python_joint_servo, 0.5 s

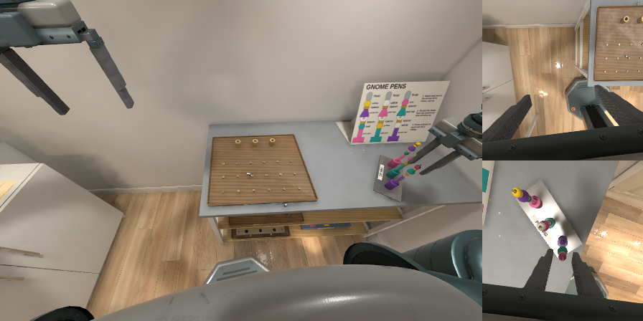R joints 85 102 -87 101 -89 88 -95, 349 -709 985, 0 0 -100, -100 -6 0, 38. L joints 114 47 -80 109 -64 109 -112, 504 249 1249, 0 0 -100, 0 -100 0, 128. Torso joints 736. Base. Camera 128 -15 1455, 61 -11 -79, -18 -98 0
right.servo_j([1.488, 1.787, -1.526, 1.755, -1.558, 1.528, -1.662])
right.gripper.move(0.038)
left.servo_j([1.988, 0.819, -1.401, 1.907, -1.124, 1.907, -1.951])
left.gripper.move(0.128)
torso.move(0.736)
base.move(0.000, 0.000, 0.000)

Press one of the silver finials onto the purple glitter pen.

right.servo_j([1.463, 1.771, -1.513, 1.912, -1.603, 1.529, -1.465])
left.servo_j([1.987, 0.819, -1.401, 1.907, -1.125, 1.907, -1.952])
